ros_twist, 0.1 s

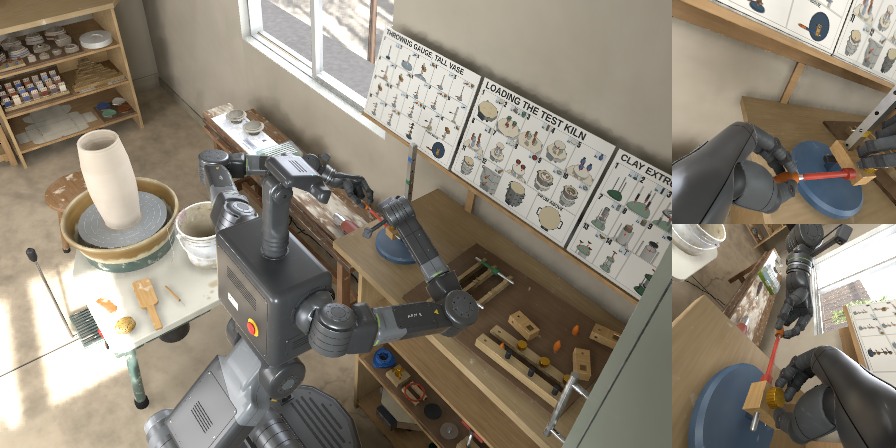R 490 72 113, 44 1 -90, 18 98 10, 16, tips 10 33 123, 23 68 125, 6 60 124, -10 42 56, -22 42 51. L 499 226 86, -5 -86 -51, -100 5 0, 7, tips 15 -36 124, 24 -56 125, 6 -60 125, -10 -43 56, -22 -42 51. Base. Camera -438 -893 1315, 44 60 -67, 81 -59 0

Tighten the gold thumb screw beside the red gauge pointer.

right_twist: {linear: {x: 0.000, y: 0.000, z: 0.000}, angular: {x: 0.02, y: 0.01, z: 1.41}}
right_gripper: {position: 0.027}
right_thumb: {thumb_x: 0.018, thumb_y: -0.040, thumb_z: 0.009}
right_index: {index_x: -0.002, index_y: 0.022, index_z: 0.005}
right_middle: {middle_x: 0.004, middle_y: 0.040, middle_z: 0.010}
right_ring: {ring_x: 0.000, ring_y: -0.005, ring_z: 0.031}
right_little: {little_x: -0.005, little_y: -0.001, little_z: 0.016}
left_twist: {linear: {x: 0.000, y: 0.000, z: 0.000}, angular: {x: 0.00, y: 0.00, z: 0.00}}
left_gripper: {position: 0.000}
left_thumb: {thumb_x: 0.000, thumb_y: 0.010, thumb_z: 0.005}
left_index: {index_x: 0.000, index_y: 0.000, index_z: 0.000}
left_middle: {middle_x: 0.002, middle_y: -0.010, middle_z: 0.001}
left_ring: {ring_x: 0.000, ring_y: 0.000, ring_z: 0.000}
left_little: {little_x: 0.000, little_y: 0.000, little_z: 0.000}
cmd_vel: {linear: {x: 0.000, y: 0.000}, angular: {z: 0.00}}
